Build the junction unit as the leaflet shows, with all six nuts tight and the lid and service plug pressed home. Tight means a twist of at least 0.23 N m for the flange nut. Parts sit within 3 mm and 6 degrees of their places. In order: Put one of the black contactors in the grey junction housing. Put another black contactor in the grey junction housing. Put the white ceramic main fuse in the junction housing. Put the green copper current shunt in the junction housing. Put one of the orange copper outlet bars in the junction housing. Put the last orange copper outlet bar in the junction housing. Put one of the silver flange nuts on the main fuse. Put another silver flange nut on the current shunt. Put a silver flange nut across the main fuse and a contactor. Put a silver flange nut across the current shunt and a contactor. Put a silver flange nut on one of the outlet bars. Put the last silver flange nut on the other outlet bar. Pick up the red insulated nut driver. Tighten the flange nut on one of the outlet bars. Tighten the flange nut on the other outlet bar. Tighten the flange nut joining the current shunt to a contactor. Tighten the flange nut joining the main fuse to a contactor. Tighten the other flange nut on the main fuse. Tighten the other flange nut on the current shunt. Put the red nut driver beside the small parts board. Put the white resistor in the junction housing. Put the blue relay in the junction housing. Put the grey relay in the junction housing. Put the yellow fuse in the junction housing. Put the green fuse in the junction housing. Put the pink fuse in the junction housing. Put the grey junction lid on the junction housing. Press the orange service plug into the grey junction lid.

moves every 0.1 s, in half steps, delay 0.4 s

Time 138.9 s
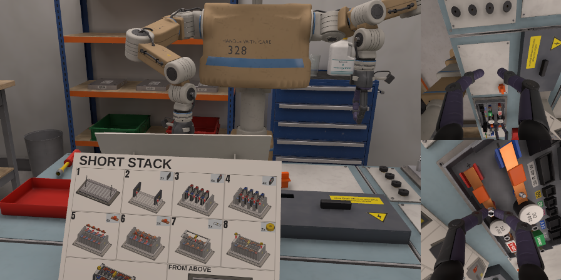C519 R477617545500600500563500578008t500488646i500513646e441524575 L613576538500600500486500401024t500520646i500480646e655489567

Rt500499500i500501500
Rt500497500i500503500
Rt500496500i500504500
R497496503
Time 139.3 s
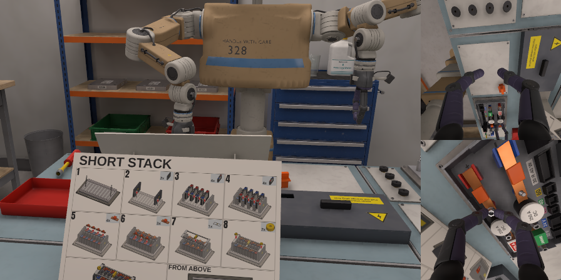C519 R477617545500600500563500578008t500488646i500513646e441524575 L614576538500600500486500401024t500520646i500480646e655489567

Rt500497500i500502500
Rt500498500
hold
Rt500499500
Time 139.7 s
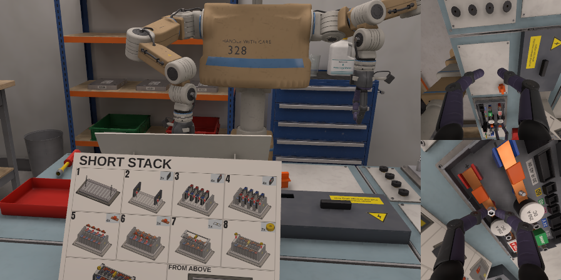C519 R477617545500600500563500578015t500485646i500516646e441524575 L613576538500600500486500401024t500520646i500480646e655489567

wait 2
R497476503t500499500i500501500e501482496
R488456508e487458500
R458454522500504500500e462458515
R425466539500508500500e435462534
R399480549501510498500e418472551
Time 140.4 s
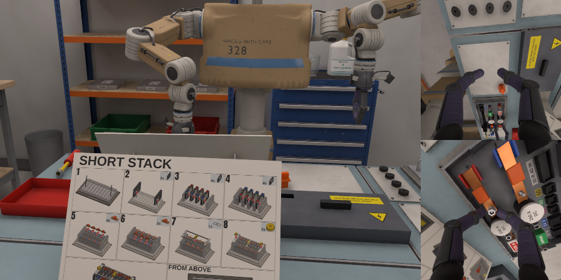C519 R477617545500600501563500578019t500482646i500518646e440523575 L613576538500600500486500401024t500520646i500480646e655489567

R389494556501512498500e417486566 Le494500498
R385496557500512500500
R386498559500512500500
R387500557503512500500
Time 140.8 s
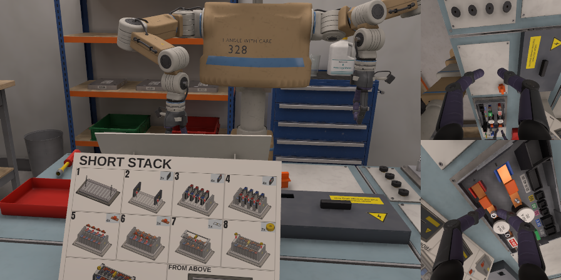C519 R466608550499600500566501575021t500481646i500518646e427514583 L614576538500600500486500401024t500520646i500480646e655490567

R389498556502512501500
R386498556500512500500
R389498556500510500500
R393504554502510501500
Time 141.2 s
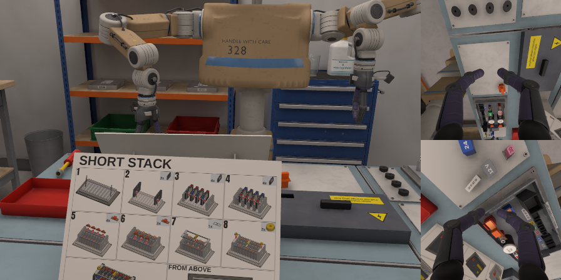C519 R441608563500600500572500569021t500481646i500518646e410513602 L613576538500600500486500401024t500520646i500480646e655489567

R402512549500510503500
R431530536499508502500
R462542520
R485538508500502503500
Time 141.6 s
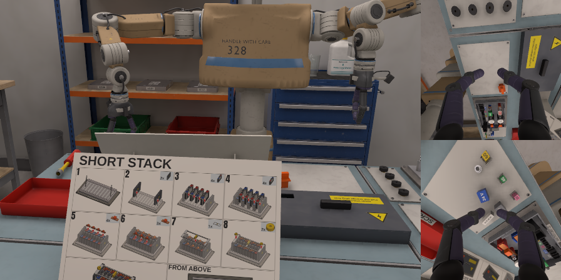C519 R416609575501600500578499563021t500481646i500518646e402513621 L613576538500600500486500401024t500520646i500480646e655489567

R500526503
R504516501
R503508503
R502504501
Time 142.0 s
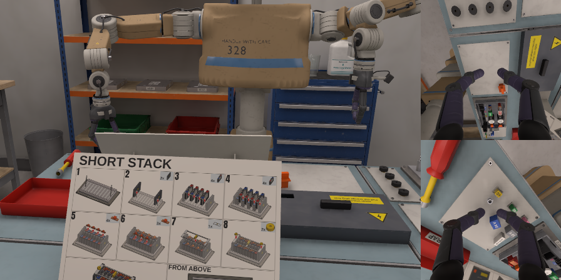C519 R403616581501600500581499559021t500481646i500518646e401516625 L613576538500600500486500401024t500520646i500480646e655489567

hold
hold
R503498503
hold
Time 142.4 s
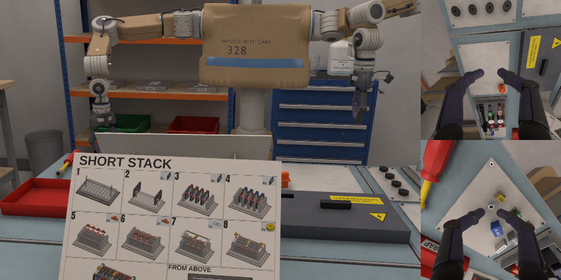C519 R403620581500600501581500559021t500481646i500518646e402517624 L613576538500600500486500401024t500520646i500480646e655489567

hold
hold
R502496501
R503496500
R504496501
R504496501
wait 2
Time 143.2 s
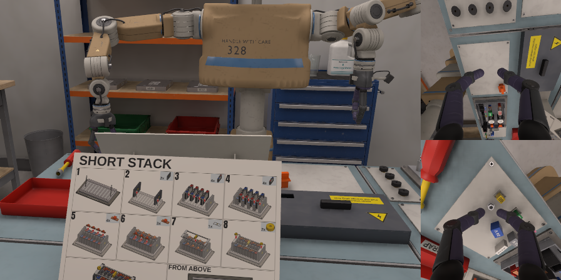C519 R403620581500600500581500559021t500481646i500518646e402517624 L613576538500600500486500401024t500520646i500480646e655489567

hold
R502510501500490500500
R503526500498482499500
R503532500498484499500
R502530501500490500500
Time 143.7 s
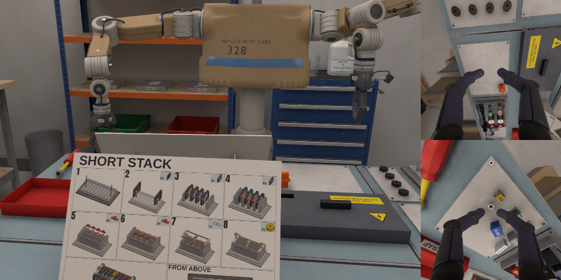C519 R404620581500600500581500559021t500481646i500518646e402517624 L613576538500600500486500401024t500520646i500480646e655489567

R502518501
hold
hold
hold
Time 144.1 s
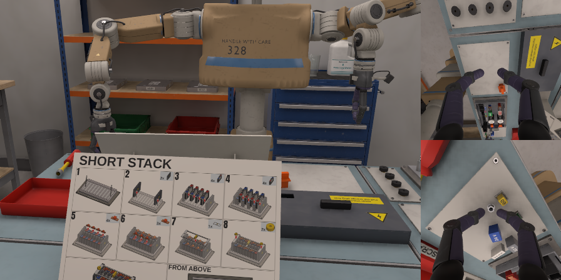C519 R404626580500600500575499566021t500481646i500518646e403520620 L613576538500600500486500401024t500520646i500480646e655489567

Rt500505500i500495500
R502498501
hold
Rt500505500i500495500
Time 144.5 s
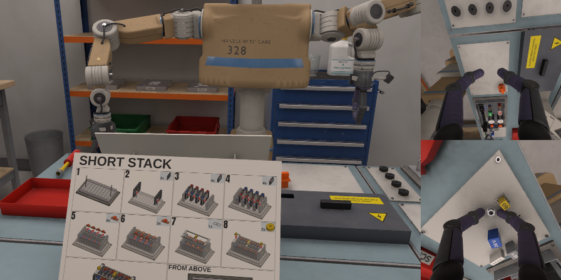C519 R404628580500600501574499567021t500481646i500518646e403520620 L613576538500600500486500401024t500520646i500480646e655489567

Rt500502500i500498500
R503492503t500503499i500495498
R503474503t500506497i500490496
R504450501499498502500t500508496i500487494
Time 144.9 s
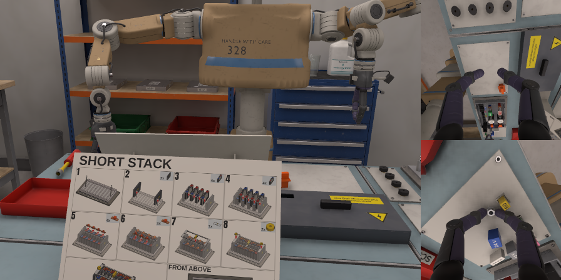C519 R404628580500600500574500567012t500486646i500514647e403521620 L613576538500600500486500401024t500520646i500480646e655489567

R517424498500492500500
R539412494500482500500t500508497i500487495
R579436483500462500500i500488495e504474477
R614472473503444500500
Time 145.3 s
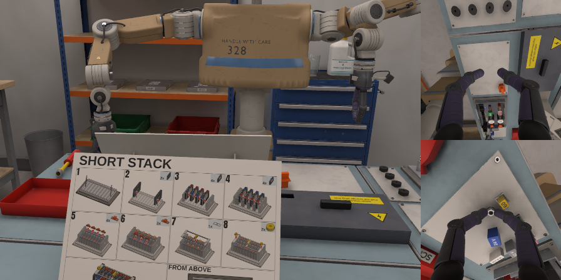C519 R404625580500600500574500567009t500487646i500513646e402518623 L613576538500600500486500401024t500520646i500480646e655489567

R632490470503436500500
R634496471501434498500
R636496471501432498500
R635498472501434498500e561500395
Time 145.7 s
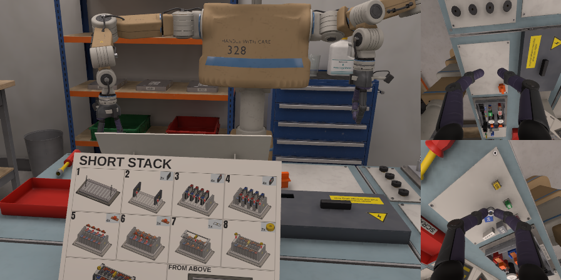C519 R416611577500600499558501581008t500487645i500512646e403513619 L613576539500600500486500401024t500520646i500480646e655489566

R632498472498436499500
R631496471500434500500
R622496472501440498500
R609500476501448498500
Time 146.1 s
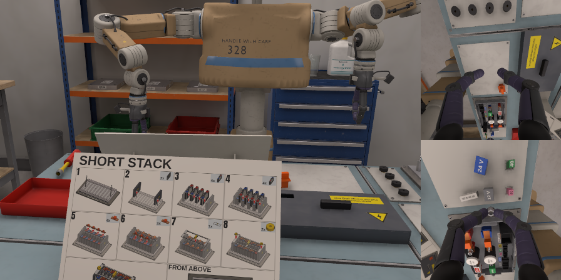C519 R444610570499600500513500599008t500487645i500512646e413514598 L613576538500600500486500401024t500520646i500480646e655489567

R574512486498464499500
R538522495498480499500
R511516499
R502506501
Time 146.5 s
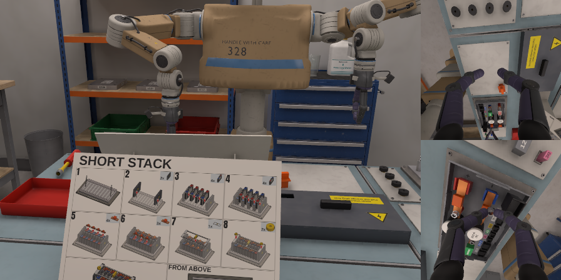C519 R468610564499600500471499596008t500487646i500512646e427515583 L613576538500600500486500401024t500520646i500480646e655489567

R499498502498500499500
hold
hold
hold
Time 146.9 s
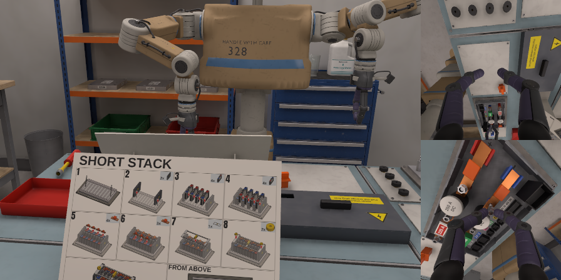C519 R479614561500600501454499589008t500487646i500512646e436518577 L614576538500600500486500401024t500520646i500480646e655489567

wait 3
R497500503
R496502502
R496504502
R499508502
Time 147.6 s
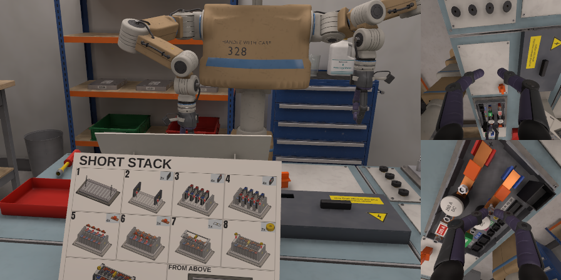C519 R479614561500600500454500589008t500487646i500512646e436518577 L613576538500600500486500401024t500520646i500480646e655489567

R500508503
R500506503
R499504502
R499504502
